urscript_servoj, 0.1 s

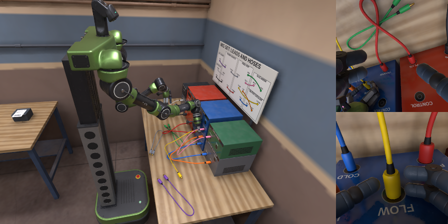R joints -28 42 41 -35 -96 -58, 653 18 121, 13 7 -99, 0 100 7, 27, tips 0 -23 129, 12 22 131, -12 21 131. L joints -5 -7 133 -30 -94 -120, 461 225 259, 24 -14 -96, 50 87 0, 60, tips 0 39 137, 12 -38 138, -12 -38 138. Torso joints 716. Base. Camera 150 -1020 1061, 20 80 -56, 98 -21 4
servoj([-0.4965, 0.7335, 0.7226, -0.6058, -1.6669, -1.0142]) # right
rq_move(200) # right
set_thumb([0.000, -0.023, 0.129]) # right
set_index([0.012, 0.022, 0.131]) # right
set_middle([-0.012, 0.021, 0.131]) # right
servoj([-0.0903, -0.1184, 2.3271, -0.5176, -1.6366, -2.0888]) # left
rq_move(133) # left
set_thumb([0.000, 0.039, 0.137]) # left
set_index([0.012, -0.038, 0.138]) # left
set_middle([-0.012, -0.038, 0.138]) # left
set_torso([0.716])
set_base([0.000, 0.000, 0.0000])

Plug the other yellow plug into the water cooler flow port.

servoj([-0.5156, 0.6551, 0.9172, -0.6194, -1.7558, -1.0532]) # right
rq_move(196) # right
set_thumb([0.000, -0.024, 0.130]) # right
set_index([0.012, 0.023, 0.131]) # right
set_middle([-0.012, 0.023, 0.131]) # right
servoj([-0.0906, -0.1191, 2.3283, -0.5179, -1.6368, -2.0888]) # left
rq_move(134) # left
set_thumb([0.000, 0.038, 0.137]) # left
set_index([0.012, -0.037, 0.138]) # left
set_middle([-0.012, -0.037, 0.138]) # left
set_base([0.000, 0.000, 0.0001])
